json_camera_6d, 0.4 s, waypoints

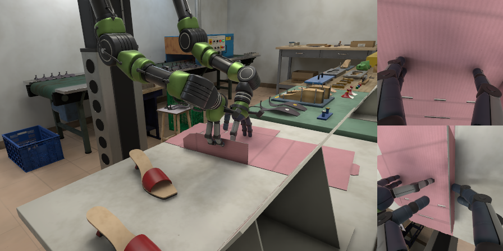R 115 33 874, 25 76 60, -51 63 -58, 45, tips 0 -27 129, 12 30 150, -12 40 140. L 198 54 996, 4 94 34, -57 30 -77, 126, tips 0 75 145, 12 -74 147, -12 -74 146. Base. Camera 1213, -4 -94 -34
{"right": {"position": [0.115, 0.033, 0.874], "rotation": [0.822, 0.162, -0.546, -0.512, 0.629, -0.585], "gripper": 0.045, "thumb": [0.000, -0.027, 0.129], "index": [0.012, 0.030, 0.150], "middle": [-0.012, 0.040, 0.140]}, "left": {"position": [0.198, 0.054, 0.996], "rotation": [0.823, 0.158, -0.545, -0.566, 0.304, -0.767], "gripper": 0.126, "thumb": [0.000, 0.075, 0.145], "index": [0.012, -0.074, 0.147], "middle": [-0.012, -0.074, 0.146]}, "base": [0.000, 0.000, 0.000]}

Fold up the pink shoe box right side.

{"right": {"position": [0.127, 0.030, 0.888], "rotation": [0.822, 0.162, -0.545, -0.511, 0.631, -0.583], "gripper": 0.042, "thumb": [0.000, -0.027, 0.129], "index": [0.012, 0.024, 0.149], "middle": [-0.012, 0.040, 0.140]}, "left": {"position": [0.195, 0.061, 1.000], "rotation": [0.823, 0.165, -0.544, -0.567, 0.299, -0.767], "gripper": 0.117, "thumb": [0.000, 0.075, 0.145], "index": [0.012, -0.070, 0.148], "middle": [-0.012, -0.067, 0.149]}, "base": [0.000, 0.000, 0.000]}
